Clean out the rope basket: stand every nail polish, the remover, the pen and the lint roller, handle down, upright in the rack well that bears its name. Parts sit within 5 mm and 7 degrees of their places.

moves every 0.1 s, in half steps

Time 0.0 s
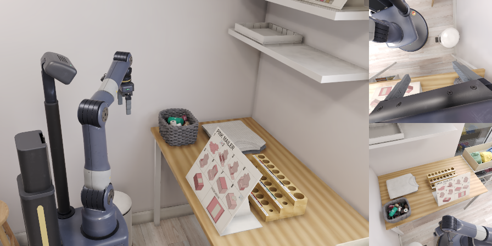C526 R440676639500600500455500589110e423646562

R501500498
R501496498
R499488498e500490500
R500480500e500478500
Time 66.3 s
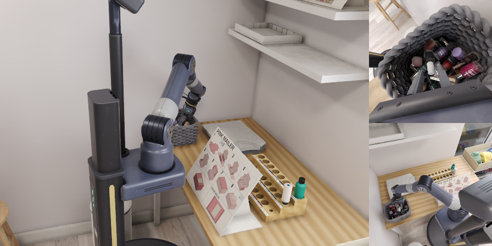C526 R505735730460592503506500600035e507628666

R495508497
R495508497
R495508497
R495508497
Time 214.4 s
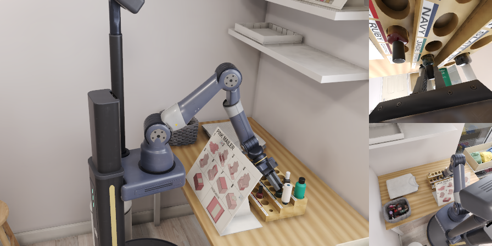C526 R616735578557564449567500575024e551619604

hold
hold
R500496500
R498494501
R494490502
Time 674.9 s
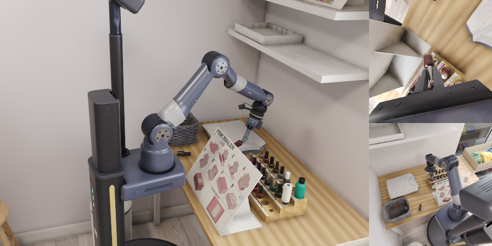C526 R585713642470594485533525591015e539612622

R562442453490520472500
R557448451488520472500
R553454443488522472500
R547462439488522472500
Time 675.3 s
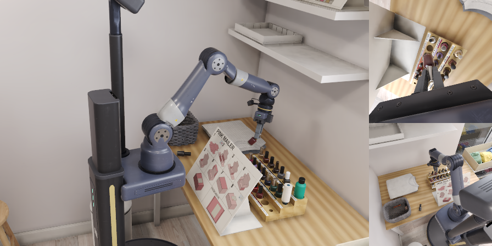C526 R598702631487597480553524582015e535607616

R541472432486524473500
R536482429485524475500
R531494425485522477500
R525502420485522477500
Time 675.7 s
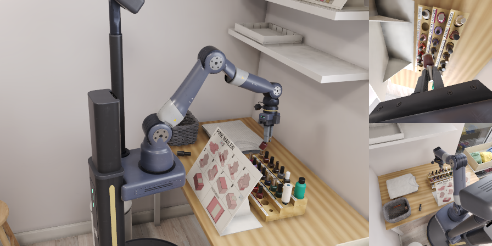C526 R606699615500596471570521568015e533604610

R519512420485522477500
R514522417485522477500
R506532417486520479500
R497542418486518481500
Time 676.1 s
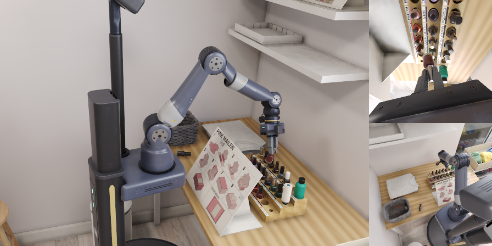C526 R608704599509592461582515555015e534604606

R490550415488518480500
R487556416490516480500
R480558423493512481500
R474558432495510483500
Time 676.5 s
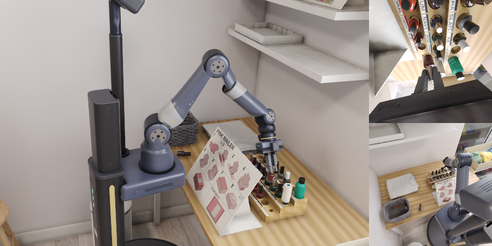C526 R605717579518586452590505543015e537605601

R473556449499508488500
R477552465500506492500
R484550480
R491546490501500498500
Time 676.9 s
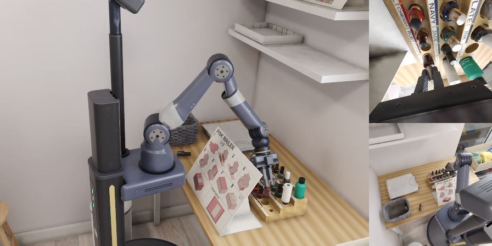C526 R601729573521585451592500540015e541609598

R495538495
R498532499
R498522501
R498512501
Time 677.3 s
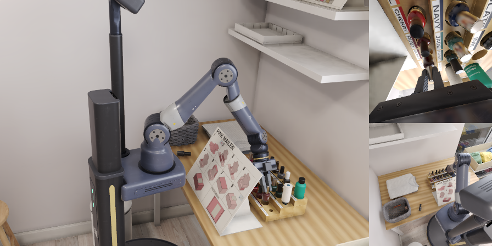C526 R601735572521585452592500540015e545613598

R498506499
hold
hold
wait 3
R499498502
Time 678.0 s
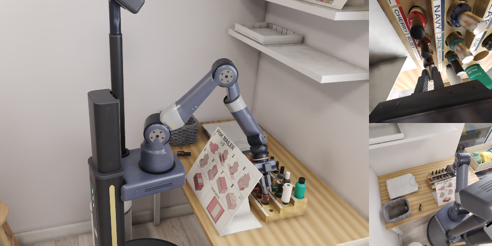C526 R601736572521585452592500540015e546613598

hold
hold
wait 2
R500502500
R500504500
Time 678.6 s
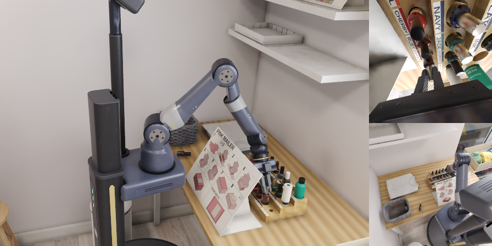C526 R601736572521585452592500540015e546613598

R500506500
R500508500
R500510500
R498510499
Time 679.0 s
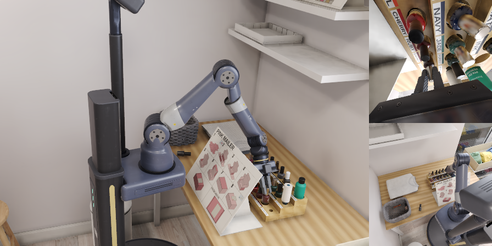C526 R601738573521585452592500540015e547615598

R498510499
R498510501
R500508500
R499508498
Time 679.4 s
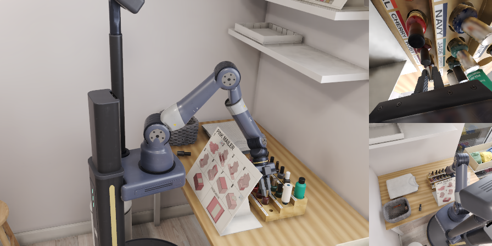C526 R601741573521585452591500540015e549616598

R498510499
R498510501
R498508501
R498508501
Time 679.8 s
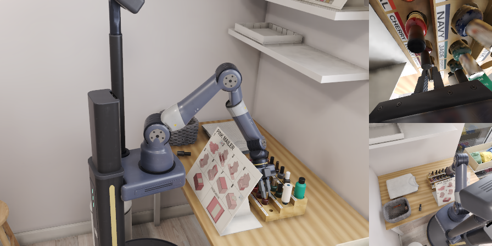C526 R601743573521585452592500540015e550618598

R498510499
R500510500
R498498501
hold
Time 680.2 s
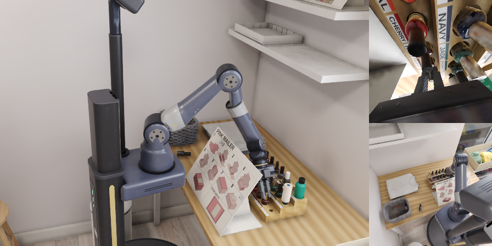C526 R601744573521585451592500540015e551619599

R499500498
hold
hold
hold
R499500498500500500514
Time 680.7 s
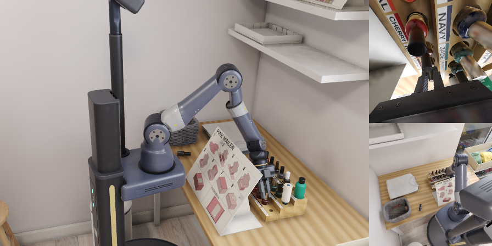C526 R601744573521585452592500540015e551619598

R499500498500500500506
hold
R498494501
R499490502
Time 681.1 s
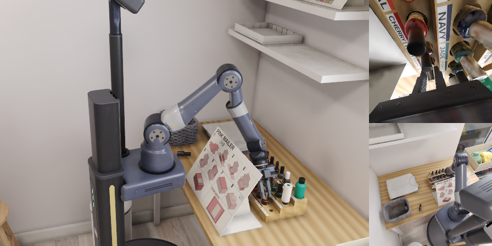C526 R601744572521585452592500540021e551618598

R497482505
R495474505
R495462505
R494456508
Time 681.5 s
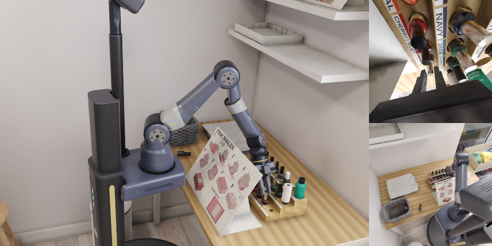C526 R601738574521585452592500540021e547615599

R496448509
R496446507
R497456505
R497472503
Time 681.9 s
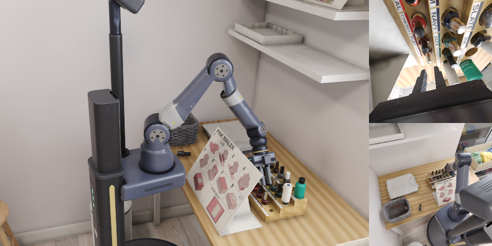C526 R600728575521585452592500540021e540608599

R498486501
hold
hold
hold
hold
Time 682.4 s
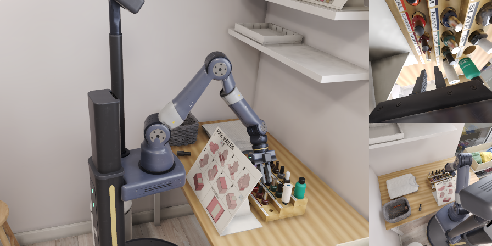C526 R600726576521585452592500540021e539607599

R504498499
R508494498499498502504
R515490496499492504500
R524484497502488506500
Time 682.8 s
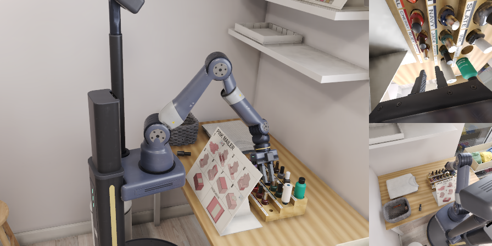C526 R603725575521585452590502544025e539607599

R532480497502486508500
R536478496502484508500
R534478495505482509500
R534474495505482509500
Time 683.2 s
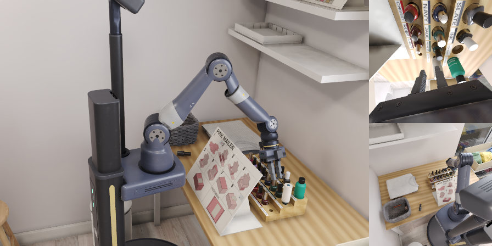C526 R610720574521588457583507555025e540607597

R536474496504480507503
R537474498504480505500
R536472496504480505497
R537470498504478505500
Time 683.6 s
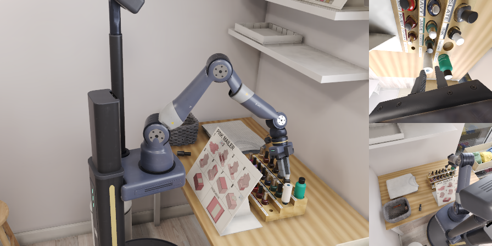C526 R619714574523590463573509567025e540608595

R537470498505476505500
R535472498505476505500
R533474499505476503500
R532476501505474503500
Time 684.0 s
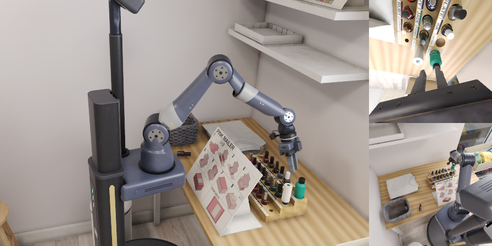C526 R627708574526592471559508580025e540608593

R530476502505472505505
R528480502504472505500
R526484503503472503500
R523488506505472503500
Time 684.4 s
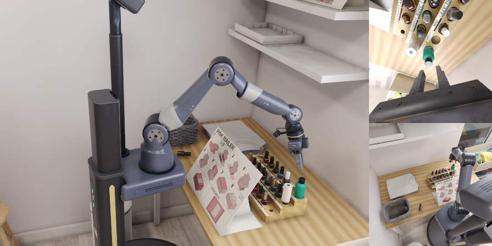C526 R633705575528594480540508591030e542609591

R523488506505472503500
R522492504505470503500
R521496507507468502500
R519500509506468500503
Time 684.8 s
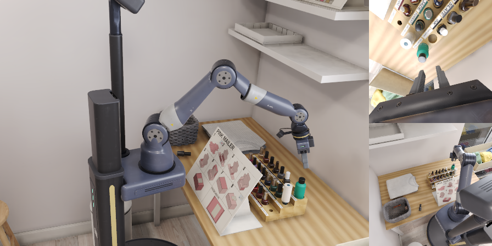C526 R638703576529595491518504598030e544612588

R517502508504468501500
R515504508504468501500
R513508511506468500495
R514512513506468500500
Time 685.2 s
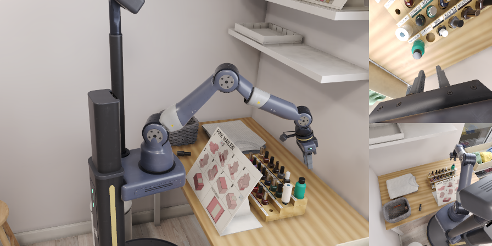C526 R642705578529596502493500600028e547615586

R514516513506466498500
R512518511506466498500
R508522512506466498500
R506524515508466498500
